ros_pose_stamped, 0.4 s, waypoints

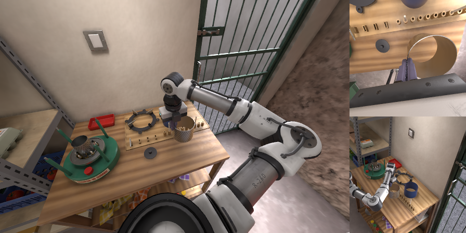R 620 -68 200, 0 0 -100, 24 -97 0, 2. Base. Camera 252 -14 616, 72 -12 -68, -16 -99 0
pose: {position: {x: 0.6200, y: -0.0675, z: 0.2002}, orientation: {x: 0.992, y: 0.123, z: 0.002, w: 0.002}}
gripper: {position: 0.0021}
base: {forward: 0.0000, left: 0.0000, turn_left: 0.000}

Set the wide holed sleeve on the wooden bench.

pose: {position: {x: 0.6200, y: -0.1120, z: 0.1206}, orientation: {x: 0.992, y: 0.122, z: 0.000, w: 0.007}}
gripper: {position: 0.0000}
